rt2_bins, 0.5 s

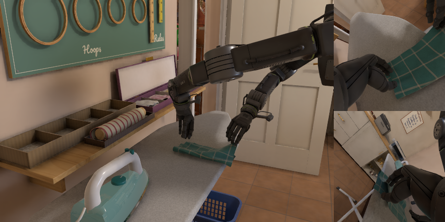R 360 83 925, 26 32 -91, -5 95 32, 26, tips 13 20 104, 17 59 105, 3 59 105, -11 59 102, -23 61 92. L 544 135 932, -9 42 -90, -4 91 42, 23, tips 12 -21 104, 18 -57 105, 3 -58 105, -11 -58 102, -23 -59 92. Base. Camera 90 1080 1366, 47 -83 -30, -87 -50 0

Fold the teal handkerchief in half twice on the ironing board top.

0 129 125 118 113 132 124 151 128 125 128 128 132 128 128 132 128 128 131 128 128 131 128 119 138 125 142 119 120 175 128 129 128 128 128 128 128 128 128 128 128 128 128 127 128 128 128 128
